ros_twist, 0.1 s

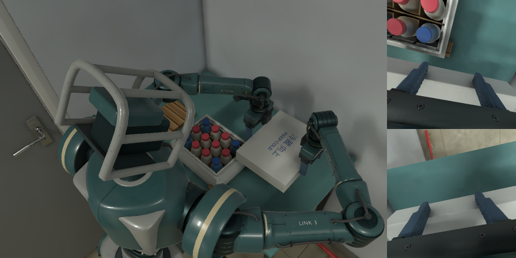R 478 -304 960, 0 -2 -100, -98 18 0, 80. L 519 -82 959, 0 1 -100, 98 -18 0, 80. Base. Camera -190 -394 1883, 49 43 -76, 57 -82 -9

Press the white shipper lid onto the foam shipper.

right_twist: {linear: {x: 0.000, y: 0.000, z: 0.000}, angular: {x: 0.00, y: 0.00, z: 0.00}}
right_gripper: {position: 0.080}
left_twist: {linear: {x: 0.000, y: 0.000, z: 0.000}, angular: {x: 0.00, y: 0.00, z: 0.00}}
left_gripper: {position: 0.080}
cmd_vel: {linear: {x: -0.011, y: 0.012}, angular: {z: 0.00}}
